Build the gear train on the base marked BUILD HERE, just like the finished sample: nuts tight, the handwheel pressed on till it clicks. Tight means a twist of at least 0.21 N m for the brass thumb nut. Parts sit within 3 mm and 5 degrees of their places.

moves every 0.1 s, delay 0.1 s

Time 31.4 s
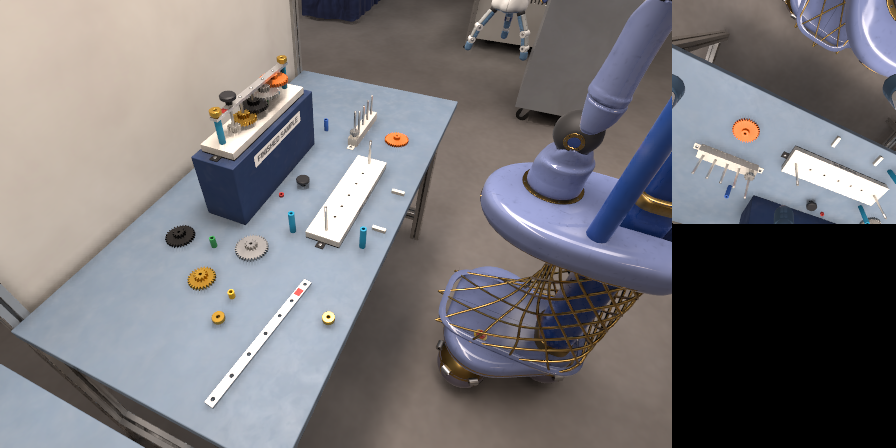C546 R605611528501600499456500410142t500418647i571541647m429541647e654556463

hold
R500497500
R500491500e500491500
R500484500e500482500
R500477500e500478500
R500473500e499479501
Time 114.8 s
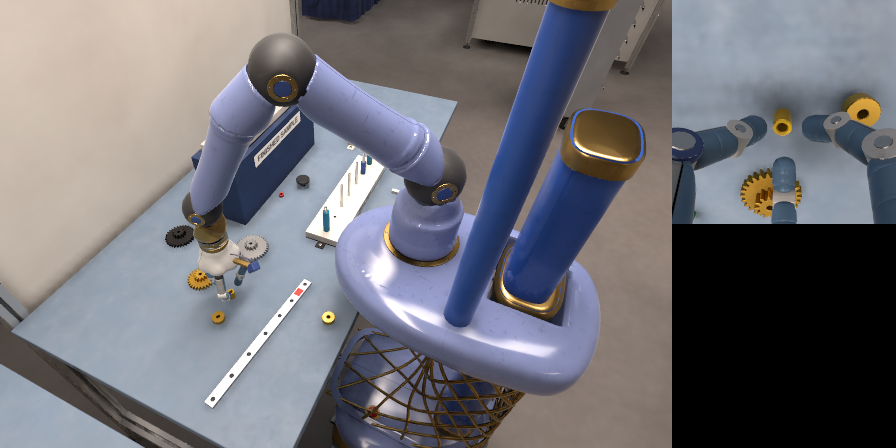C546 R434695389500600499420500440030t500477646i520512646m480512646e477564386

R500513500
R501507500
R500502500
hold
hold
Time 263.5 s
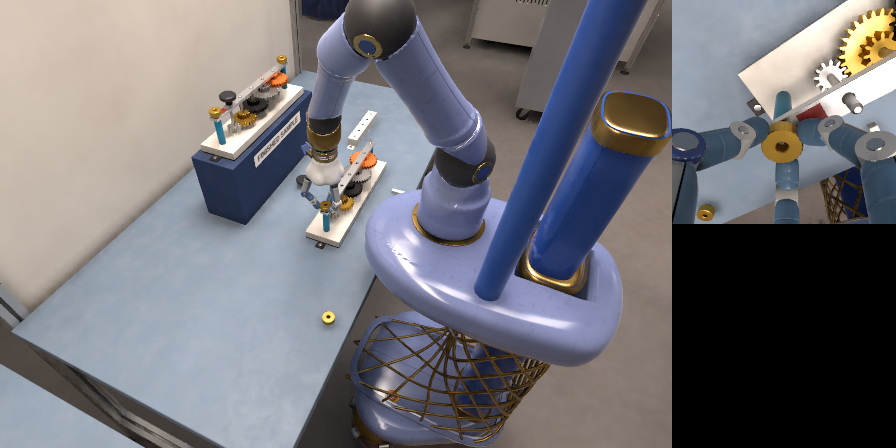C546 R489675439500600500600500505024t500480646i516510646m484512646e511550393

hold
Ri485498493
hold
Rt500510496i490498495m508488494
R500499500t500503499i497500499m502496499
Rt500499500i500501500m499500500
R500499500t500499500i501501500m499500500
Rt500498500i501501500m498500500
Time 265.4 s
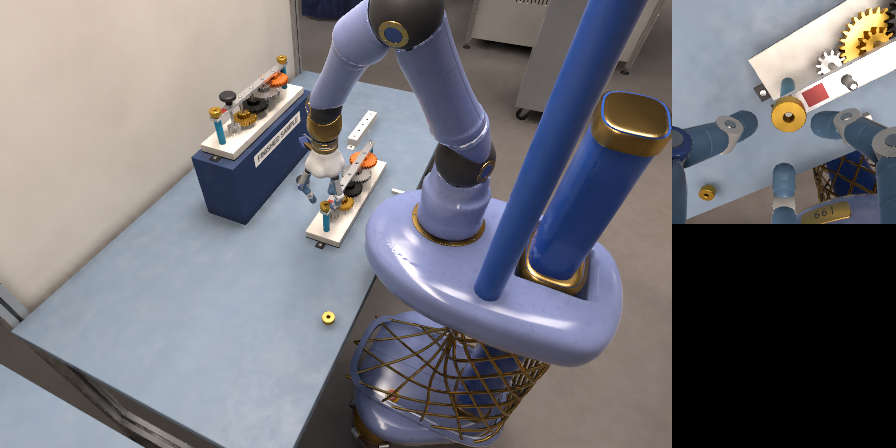C546 R489667436499600501599501514044t500470646i526515646m474515647e519545391

R500506468500476499500
R501510467500473500500
R501511468500470500500
R501511468499467500500
R500512468499465500500
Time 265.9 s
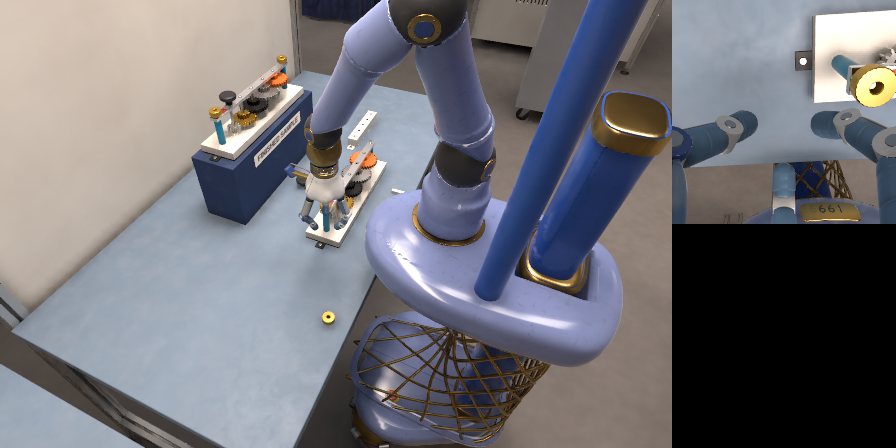C546 R489672418500600501580499560044t500470646i526515646m474515647e525543388

R500512469499463500500
R501511468499462500500
R501511468499462500500
R502511468499462500500
R502511468499462500500
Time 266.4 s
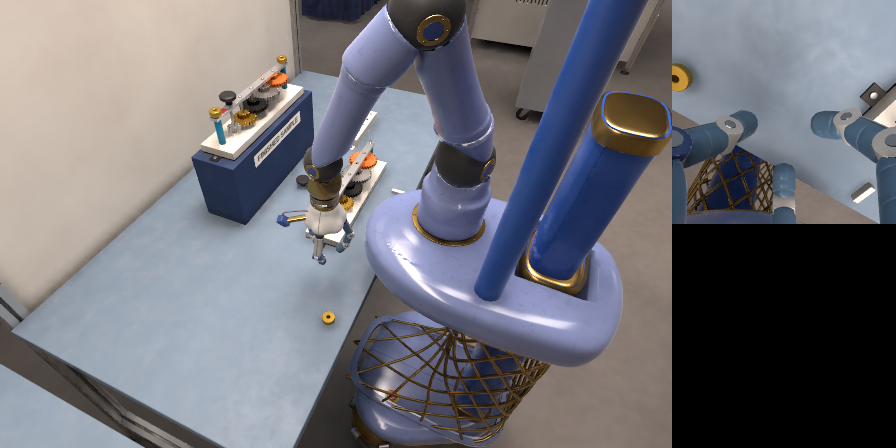C546 R490679400500600501523499597044t500470646i526515646m474515647e525544386

R501511468499463500500
R501512468499464500500
R501513469499466500500
R501514470499469500500
R500515471499473500500
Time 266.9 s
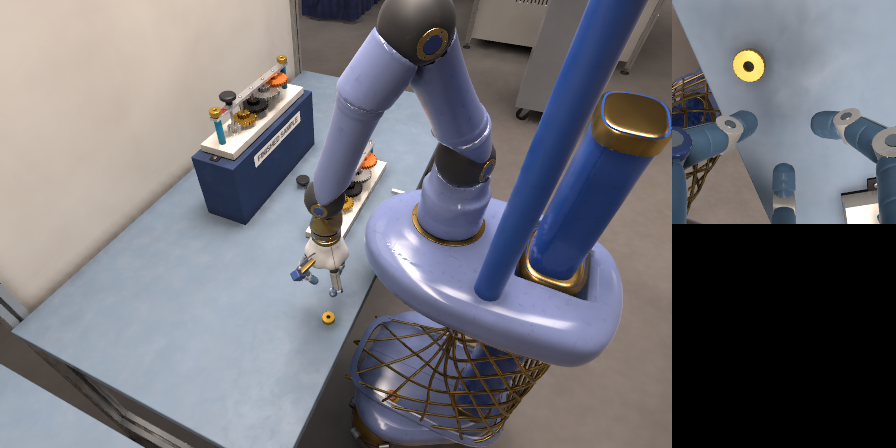C546 R492686383500600501456499590044t500470646i526515646m474515647e521547382

R501516473499476500500
R500516480499482501500
R501514488499489500500
R500507495499495500500
R500502498
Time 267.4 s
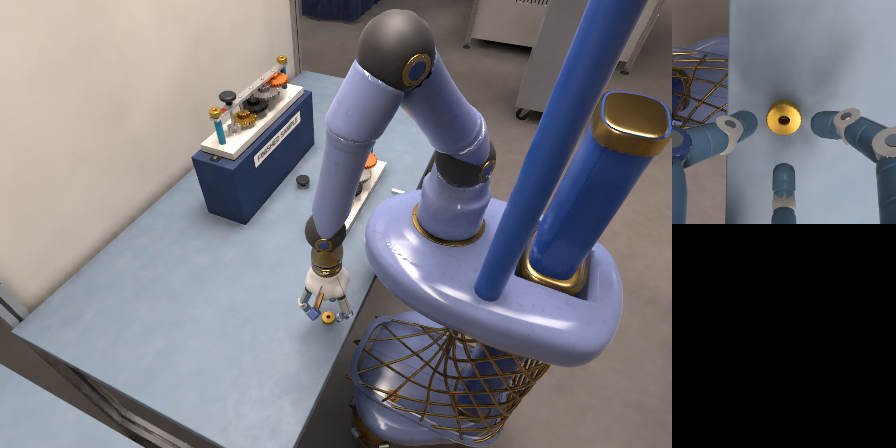C546 R492694373500600500428500570044t500470646i526515646m474515647e515553376

hold
hold
R500507500
R500515499
R500517499
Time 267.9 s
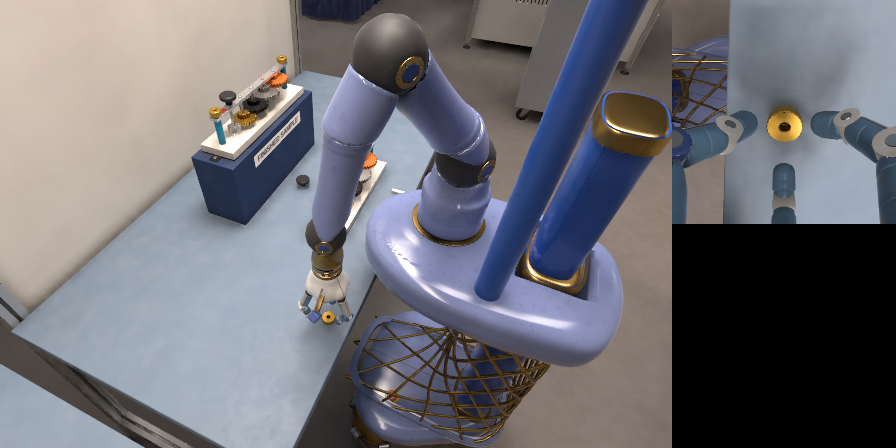C546 R492696372500600500428500570044t500470646i526515646m474515647e513554376

R500513500
R500507500
hold
hold
hold
hold
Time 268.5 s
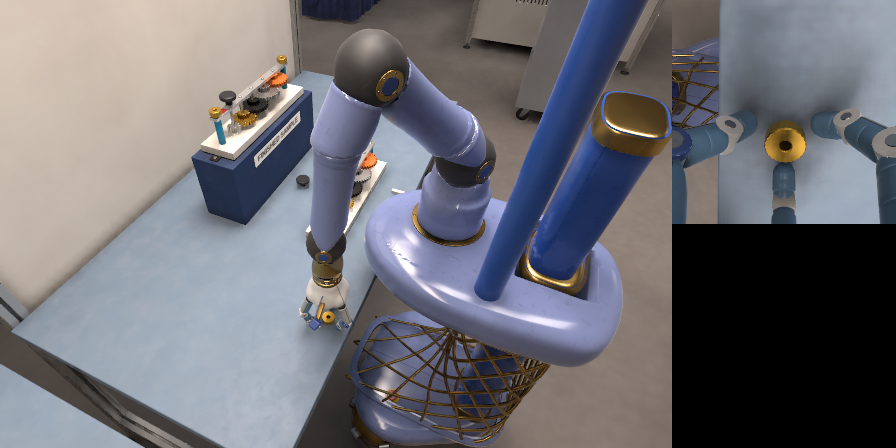C546 R492701372500600500428500570044t500470646i526515646m474515647e508559376

Rt500502500i499499500m503498500
Rt500505500i497497500m505497500
hold
Rt500505500i497498500m505497500
Rt500505500i496498500m505497500
Rt500505500m505497500
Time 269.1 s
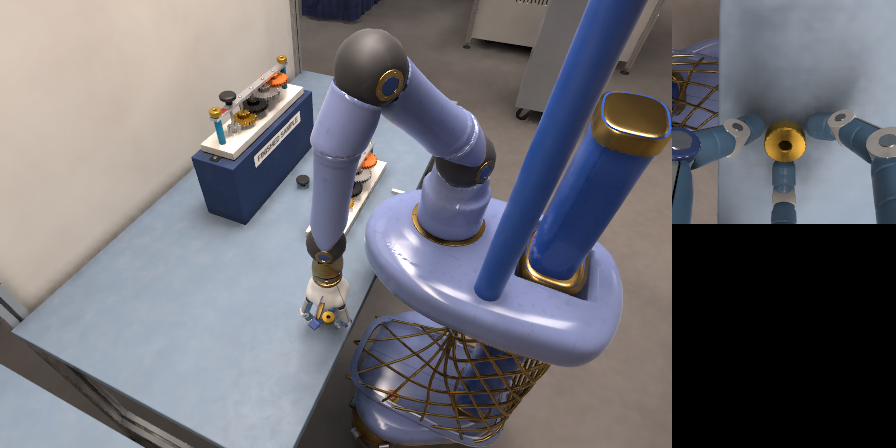C546 R492701372500600500428500570033t500476646i523513646m480512647e508559376

Rt500505500i496498500m505497499
Rt500502500i496498500m501500499
Ri499500500m502499499
Rt500506497i494496497m508495496
Rt500510496i489494495m514492494
hold
